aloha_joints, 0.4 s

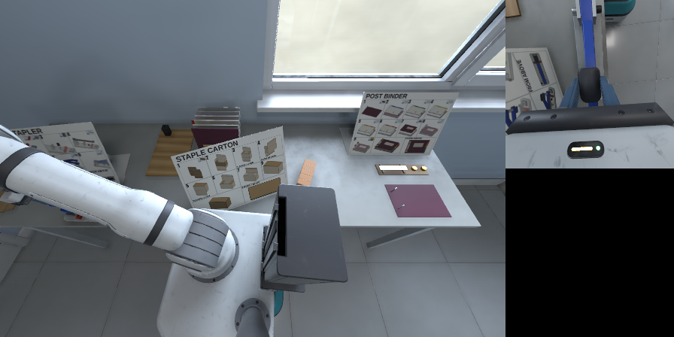R joints 11 52 74 -4 69 167, 649 -128 160, -26 -2 -96, -6 100 0, 34. Torso joints 556. Base. Head -85 58. Camera -70 81 793, 5 -53 -85, -100 -9 0
[0.190, 0.907, 1.296, -0.072, 1.199, 2.922, 0.31, 0.556, 0.000, 0.000, 0.000, -1.483, 1.011]

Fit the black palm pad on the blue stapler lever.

[0.183, 0.958, 1.204, -0.069, 1.239, 2.925, 0.00, 0.556, 0.000, 0.000, 0.000, -1.482, 1.011]
